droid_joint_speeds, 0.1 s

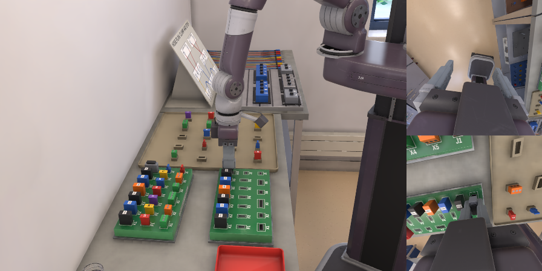R joints 24 51 16 98 -1 14 37, 415 -343 68, 0 0 -100, -87 -49 0, 17. L joints 1 39 19 80 0 43 -1, 523 195 193, 0 0 -100, 0 -100 0, 94. Torso joints 832. Base. Camera 1205 176 644, -70 -54 -46, -59 81 -4

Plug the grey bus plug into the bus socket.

[0.02, 0.03, 0.03, 0.00, 0.00, -0.06, -0.02, 1.00, 0.00, 0.00, 0.00, 0.00, 0.00, 0.00, 0.00, 0.00, 0.000, 0.000, 0.000, 0.00]
